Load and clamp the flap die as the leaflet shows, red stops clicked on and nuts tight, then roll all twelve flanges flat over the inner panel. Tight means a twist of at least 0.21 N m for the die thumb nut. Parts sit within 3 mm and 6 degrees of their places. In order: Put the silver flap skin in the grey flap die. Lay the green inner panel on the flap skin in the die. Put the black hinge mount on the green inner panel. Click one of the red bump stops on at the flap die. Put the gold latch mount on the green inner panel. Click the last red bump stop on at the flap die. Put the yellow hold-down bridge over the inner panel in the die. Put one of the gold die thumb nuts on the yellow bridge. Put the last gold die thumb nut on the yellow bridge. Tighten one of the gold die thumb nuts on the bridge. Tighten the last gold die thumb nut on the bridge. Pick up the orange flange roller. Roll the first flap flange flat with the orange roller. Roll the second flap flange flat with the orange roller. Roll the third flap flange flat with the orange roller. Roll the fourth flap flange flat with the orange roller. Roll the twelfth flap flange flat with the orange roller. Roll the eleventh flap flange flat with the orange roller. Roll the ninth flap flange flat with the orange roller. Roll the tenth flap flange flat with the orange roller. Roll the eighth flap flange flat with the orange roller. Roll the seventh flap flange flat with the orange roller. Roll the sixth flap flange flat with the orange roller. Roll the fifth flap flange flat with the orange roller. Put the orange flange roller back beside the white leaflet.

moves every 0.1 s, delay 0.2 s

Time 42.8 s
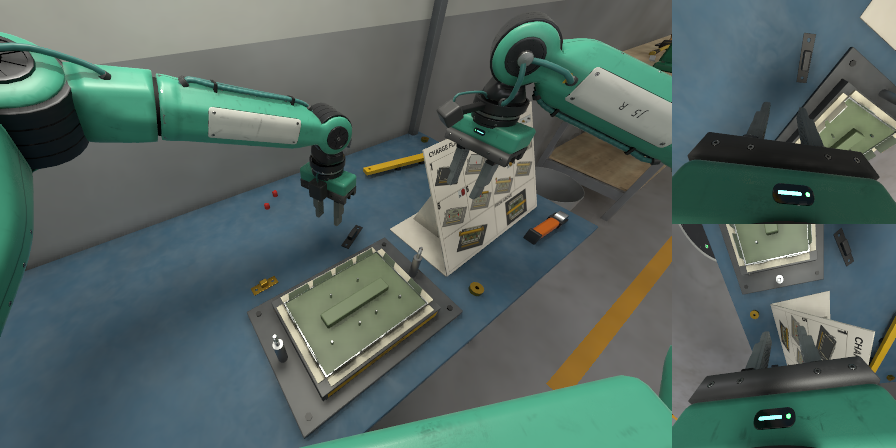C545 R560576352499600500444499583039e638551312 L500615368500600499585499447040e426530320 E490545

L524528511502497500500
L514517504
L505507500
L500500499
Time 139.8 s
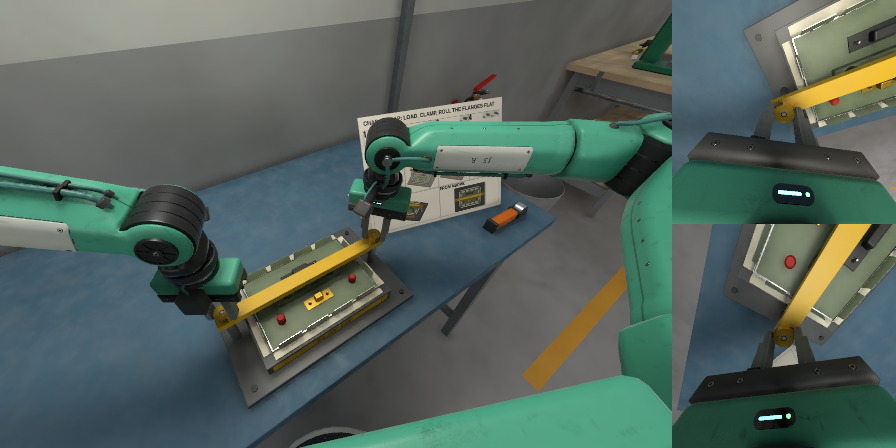C545 R521611352499600500412499547029e613550334 L453611305500600500598500481028e368525286 E490545

R500499500500559500500 L500500500500559499500e497508500
R500499500500559500500 L500500500500559500500
R499499500500559500500e497496501 L500500500500559500500
R499499500500559500500 L500500500500559500500
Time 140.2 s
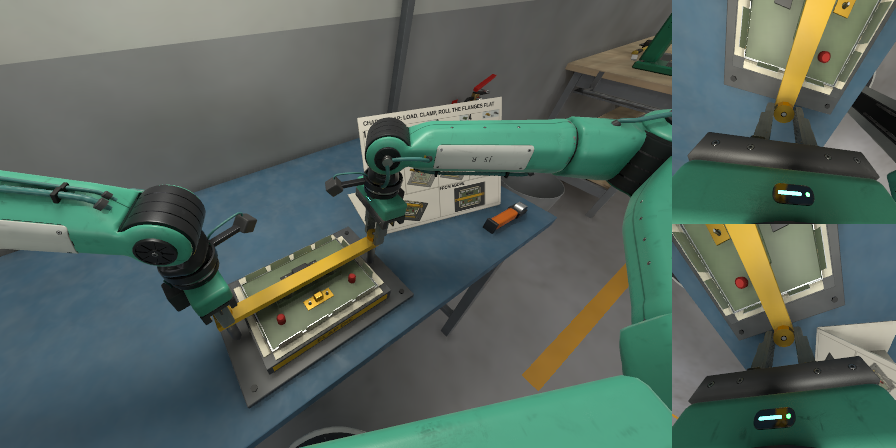C545 R521611352499600500480499598029e613549334 L452611306500600500548500412028e367528286 E490545

R499499500500559500500 L500500501500559500500e497507501
R499499500500560500500 L500500501500560500500
R500499501500559500500e498496501 L500500501500559500500e498506501
R500499501500560500500 L500499501500559500500
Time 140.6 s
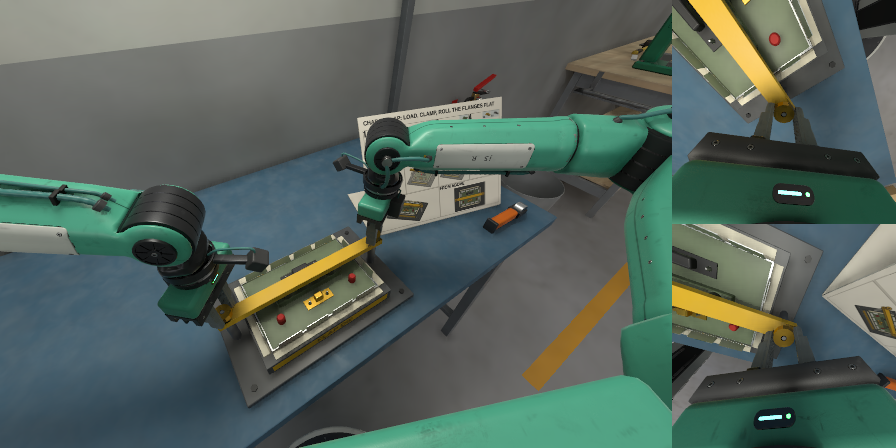C545 R521611352500600501562499579029e612548334 L452611306500600500464500407028e366531287 E490545

R500499501500560500500 L500499501500559500500e499506501
R500499501500560500500 L500499501500560500500
R500499501500559500500e498495500 L500499501500560500500e499506501
R500499501500559500500 L501499501500559500500
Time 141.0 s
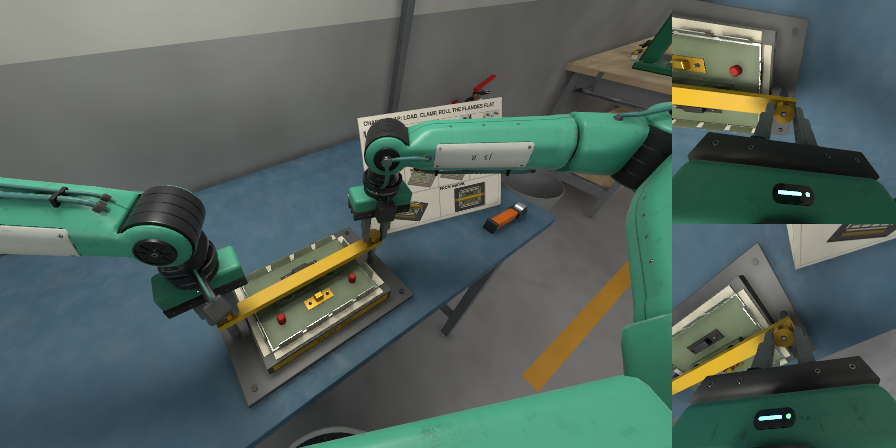C545 R522611352501600500600499503029e612546334 L453611307500600500405500468028e365534287 E490545

R501499501500559500500 L501499500500559500500e499505501
R501499501500559500500 L501499500500559500500
R501499501500551500500 L501499500500551500500
R501499501500539499500e498495500 L501499500500539500500e498503501
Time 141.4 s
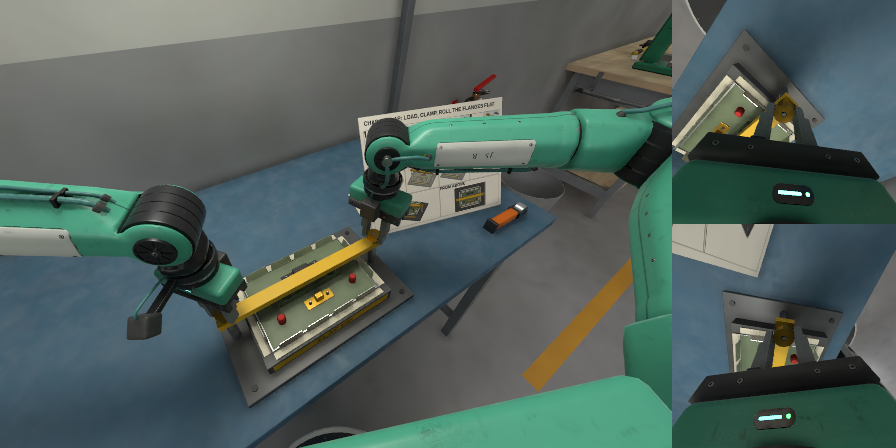C545 R522611352500600499567499426029e612545334 L453611306500600500415500552028e365536287 E490545

R501499500500523499500 L501499500500523500500
R501499500500510500500 L501499500500509500500
hold
L501499500500500500500
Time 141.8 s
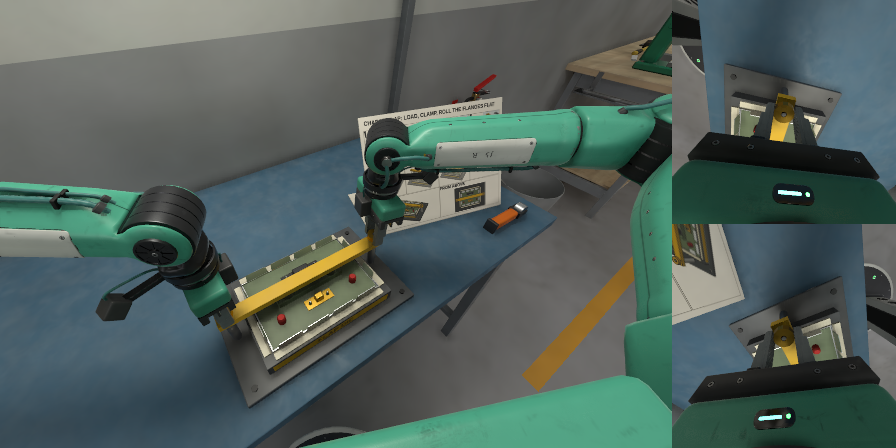C545 R522611352500600499534499406029e612544334 L453611306499600500440500580028e365537287 E490545

hold
R501498500500499500514 L501499500500500500514
R501498500500499500509 L501499500500499500510
hold
R501500499
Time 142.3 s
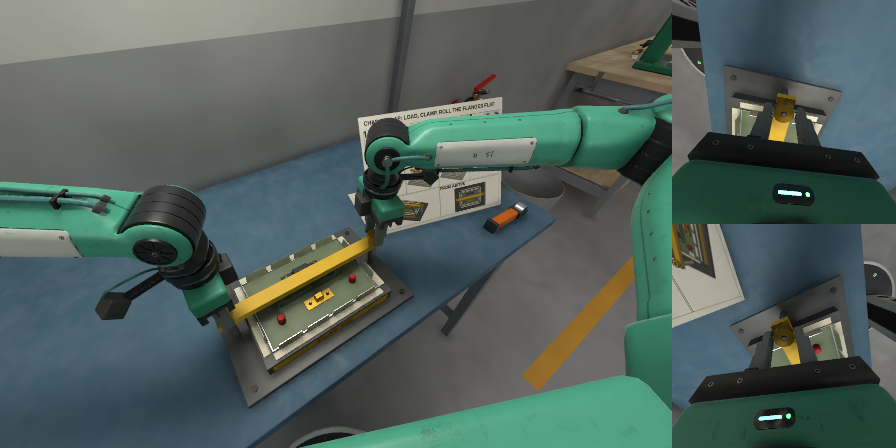C545 R522611352500600499534499406038e612543334 L454611306500600500440500580042e364537287 E490545

hold
R500499498500491500500 L500499499500492500500
R500499499500479500500 L500499499500479500500
R500500499500464500500 L500499499500464500500e500496499
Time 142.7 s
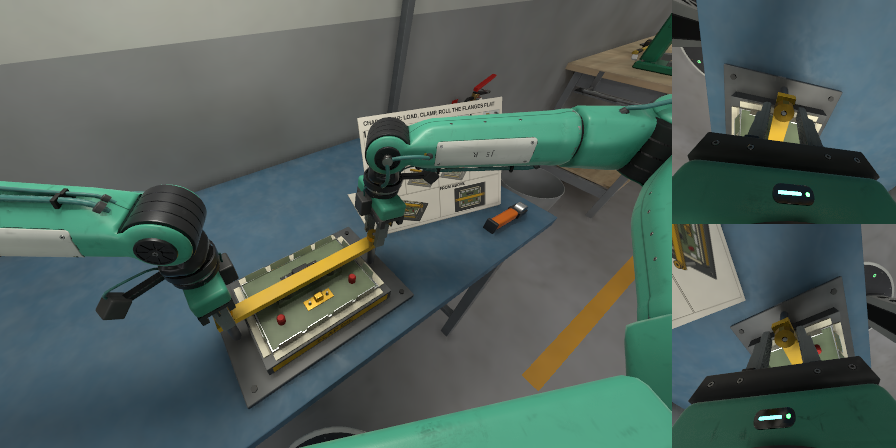C545 R522611352500600499539499408038e612544334 L454611306500600500437500577038e364537287 E490545

R500499499501451500500 L500499499500450500500
R500499499501443500500e498502501 L501499499500443500500e502494500
R500499499500441500500 L501500499500441500500
R500499499500441500500 L500500499500441500500
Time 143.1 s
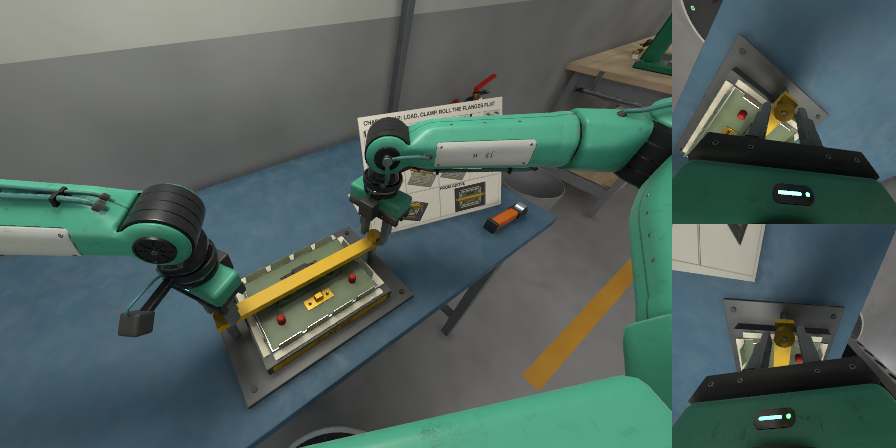C545 R522611352500600500587500451038e612545334 L453610307500600499402500521038e365535286 E490545

R500500499500440500500 L500500500500440500500e502494500
R500500499500440500500 L500500499500440501500
R500499499500441500500e499502501 L500499499500441501500
R500499498500441500500 L500499499500441500500
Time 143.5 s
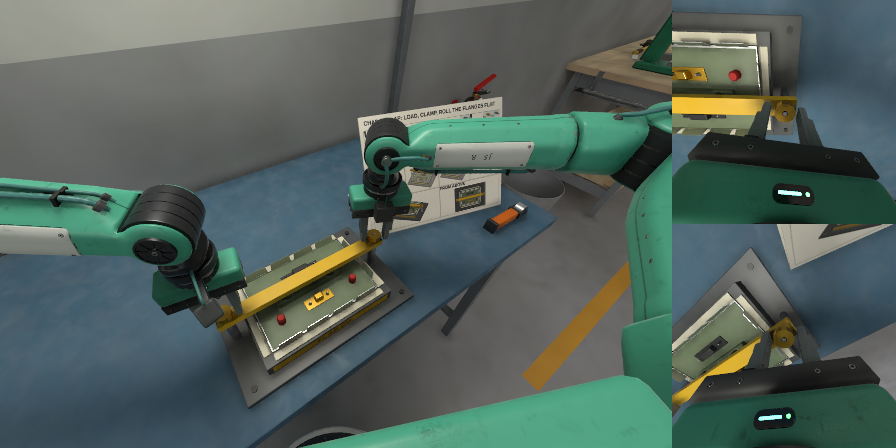C545 R521611352501600500593499536038e612547334 L453611307500600499421500439038e366533287 E490545

R500499498500441500500 L500499499501441500500e502493499
R500499499500441500500 L500499498500441500500
R500499500500441501500e500502500 L500499499500441500500e503492500
R500499499500441501500 L500499500500441500500
